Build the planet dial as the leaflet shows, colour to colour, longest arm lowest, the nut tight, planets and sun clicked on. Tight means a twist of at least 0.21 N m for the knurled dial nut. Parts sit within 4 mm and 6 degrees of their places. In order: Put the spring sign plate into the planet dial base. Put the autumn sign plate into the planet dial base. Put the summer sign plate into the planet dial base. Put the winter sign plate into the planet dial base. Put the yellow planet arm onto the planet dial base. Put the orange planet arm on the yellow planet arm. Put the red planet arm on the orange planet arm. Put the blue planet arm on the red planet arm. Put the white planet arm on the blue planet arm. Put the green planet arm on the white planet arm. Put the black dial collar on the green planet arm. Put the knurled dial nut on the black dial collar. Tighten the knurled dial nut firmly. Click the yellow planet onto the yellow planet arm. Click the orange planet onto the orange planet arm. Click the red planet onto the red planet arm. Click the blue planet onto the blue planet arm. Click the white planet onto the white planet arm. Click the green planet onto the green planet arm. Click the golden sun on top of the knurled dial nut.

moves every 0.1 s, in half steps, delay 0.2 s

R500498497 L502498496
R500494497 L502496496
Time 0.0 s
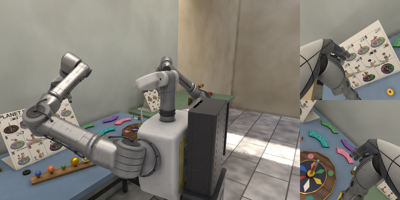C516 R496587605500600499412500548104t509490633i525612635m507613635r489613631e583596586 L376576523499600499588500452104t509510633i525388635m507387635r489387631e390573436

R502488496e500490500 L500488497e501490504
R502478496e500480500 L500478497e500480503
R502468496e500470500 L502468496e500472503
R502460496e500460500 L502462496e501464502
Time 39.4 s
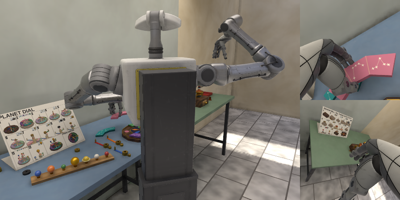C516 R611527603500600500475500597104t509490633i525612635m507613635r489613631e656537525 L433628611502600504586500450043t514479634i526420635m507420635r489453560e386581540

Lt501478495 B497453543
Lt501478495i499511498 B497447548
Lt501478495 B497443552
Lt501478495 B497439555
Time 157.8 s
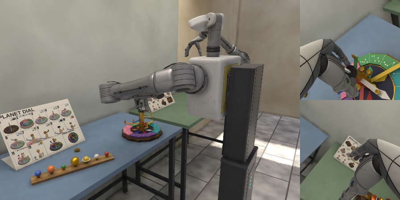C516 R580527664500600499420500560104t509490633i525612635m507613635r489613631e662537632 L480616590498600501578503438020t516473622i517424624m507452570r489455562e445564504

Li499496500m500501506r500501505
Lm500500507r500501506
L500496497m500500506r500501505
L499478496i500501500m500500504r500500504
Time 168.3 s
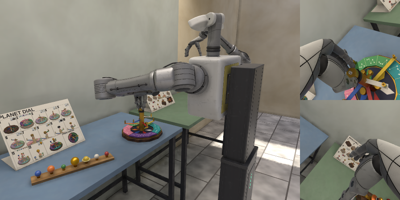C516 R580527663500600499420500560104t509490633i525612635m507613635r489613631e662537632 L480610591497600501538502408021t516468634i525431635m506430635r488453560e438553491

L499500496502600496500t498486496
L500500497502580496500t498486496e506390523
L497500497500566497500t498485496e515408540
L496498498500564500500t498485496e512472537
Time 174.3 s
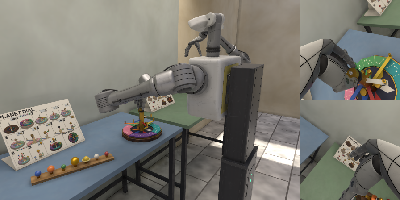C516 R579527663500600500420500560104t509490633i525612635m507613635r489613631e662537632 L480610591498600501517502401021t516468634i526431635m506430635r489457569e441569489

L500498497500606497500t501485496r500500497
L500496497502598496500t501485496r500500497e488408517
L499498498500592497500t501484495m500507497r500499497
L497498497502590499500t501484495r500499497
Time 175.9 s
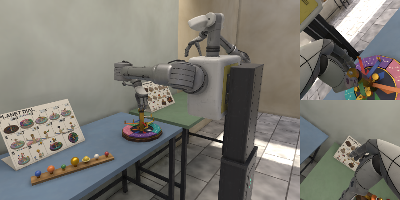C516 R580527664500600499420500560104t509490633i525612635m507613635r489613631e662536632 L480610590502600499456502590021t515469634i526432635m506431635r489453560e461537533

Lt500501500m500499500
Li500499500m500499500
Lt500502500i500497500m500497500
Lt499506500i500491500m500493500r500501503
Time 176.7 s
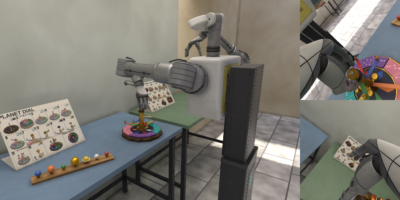C516 R580527664500600499420500560104t509490633i525612635m507613635r489613631e662536632 L481610590501600498459503591038t514477634i525422635m506423635r489454566e463535534

Lr500502504
hold
hold
Lr500500501
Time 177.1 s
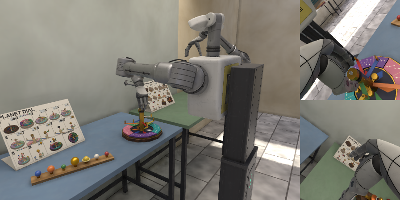C516 R580527664500600499420500560104t509490633i525612635m507613635r489613631e662536632 L481610590501600498459503591038t514476634i525422635m507423635r489457571e463535534

Le499524498
Le495542494
L499498496500480500500
L499498496500438500500
L499498496501406502500
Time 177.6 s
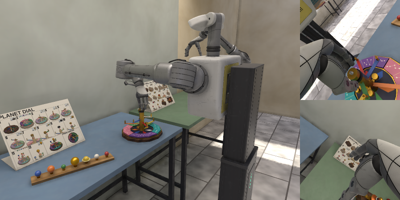C516 R580527664500600499420500560104t509490633i525612635m507613635r489613631e662537632 L481610590502600498457503590038t514476634i525422635m507423635r489456571e461540532

L499500496502394499500
L501498494502390499500e440500422
L501498494502390499500
L502496496503392497500e443478407
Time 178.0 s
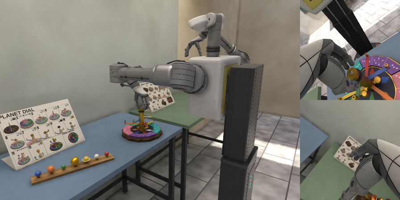C516 R580527664500600499420500560104t509490633i525612635m507613635r489613631e662537632 L481610590501600499410502543038t514476634i525422635m507423635r489456571e449541519

L502498496503392497500
L502498496503396497500e466452424
L502498496504408499500
L502498496504418499500
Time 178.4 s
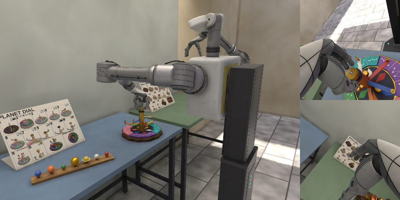C516 R580527664500600499420500560104t509490633i525612635m507613635r489613631e662537632 L480610591501600500410501457038t514476634i525422635m507423635r489456571e440533501

L502498496504430499500
L502496496503442497500e509440495
L505498493502450499500e490512475
L506500492502454499500e475580461
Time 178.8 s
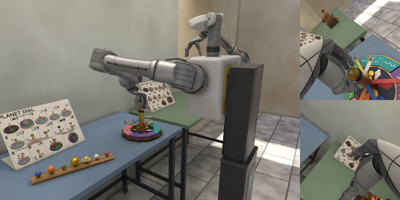C516 R580527664500600499420500560104t509490633i525612635m507613635r489613631e662537632 L480610591500600501440501420038t514476634i525422635m507423635r489456571e440517496

L502500493503446500500e474620456
L501500494501422502500
L500500497504400502500
L504500502504392502500
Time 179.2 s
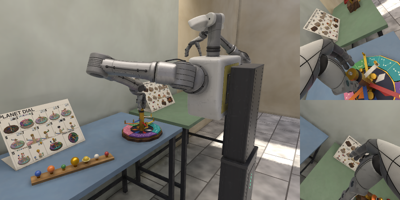C516 R579527663500600499420500561104t509490633i525612635m507613635r489613631e663536632 L480610590500600500485500401038t514476634i525422635m507423635r489456571e436537488

L503498503503390503500t500498500i500502500m500502500e525564565
L503498500500390503500t501494500i500506500m500505500
L502498499500404503500t501491500i500509500m500508500
L503498497500446503500t500499500i500501500m500500501e528516555
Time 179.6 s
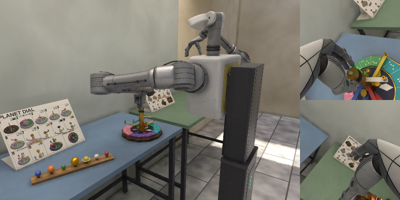C516 R580528664500600499420500560104t509490633i525612635m507613635r489613631e662537632 L479610591499600502553502415036t514476634i525423635m507424635r489456571e440553499

L502500496498496504500t500495499i500502500m500501500r500500499
L501500494498552504500t501490497i500503498m500503498r500500497
L501500494500590500500t502482495i499509498m499509497e466466432
L498498494500606500500t501484496r500500497
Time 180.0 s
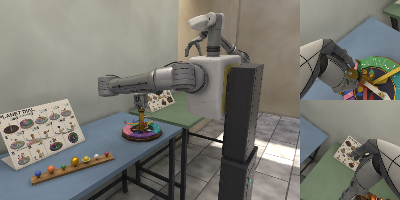C516 R580527664500600499420500560104t509490633i525612635m507613635r489613631e662536632 L480610591498600501567502426025t515470634i525429635m507428635r489456570e441554501

L497498497502610499500t501485496r500500497
L497498497500610497500t501486496r500500497e484424462
L497498497500604497500t501485496r500500497
L497498500503584497500t501485496r500499497
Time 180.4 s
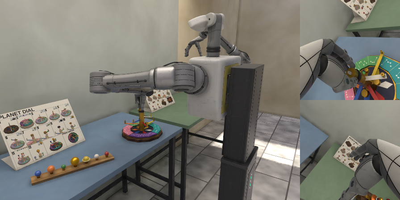C516 R580527663500600500420500560104t509490633i525612635m507613635r489613631e662537632 L480611591499600501504501400022t516468633i525431635m506430634r489456567e436542489

L497496500503566497500t501485496r500499497
L496496501502558499500t501485496r500499497e519438539
L497498503500562500500t500485496r500499497e506520526
L498496501500574500500t500486496i499507498e498588520
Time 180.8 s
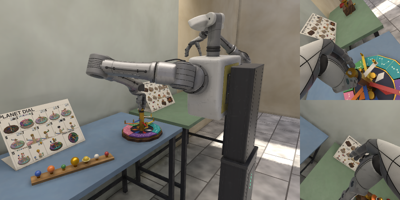C516 R580527664500600499420500560104t509490633i525612635m507613635r489613631e662537632 L480610591501600502443502418022t516468633i525430635m506430634r489455563e438523493

L499498498499584498500t500485496m501504499r500499499
L500498500499594498500t500486496r500499499
L503498500499604498500t500487496m500506498
L503498500500610500500t500487496e550532601
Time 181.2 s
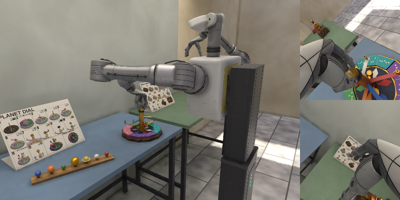C516 R579527663500600500420500560104t509490633i525612635m507613635r489613631e662537632 L480610590501600501411502455021t516467633i526430635m506430635r489454561e439540500

L504498499500610500500t500487496
L504496499498610501500t500487496e568496607
L503496497498610501500t500487496
L503496497498610501500t500486496e570478587
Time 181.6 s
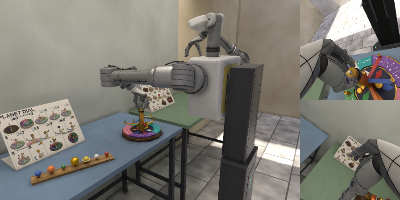C516 R580527664500600499420500560104t509490633i525612635m507613635r489613631e662537632 L480610590503600501409502542021t516468633i526430635m506430635r489454560e450544519

L505496496498604501500t500489497i499506498m501504498e568450579
L505496496498570504500t500496499i500502499m500501499e549456553
Lt500499500i500499500m500499500
L501496494498506501500t500500499
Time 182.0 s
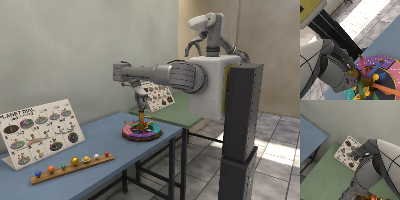C516 R580527664500600499420500560104t509490633i525612635m507613635r489613631e662536632 L480610590502600499454502589022t516468634i526430635m506430634r489454560e461537533

L501496494t500500499i500499500m500499500
Lt500500499i500498500m500498500
Lt500501500i500497500m500497500
Lt499505500i500494500m500495500r500501503
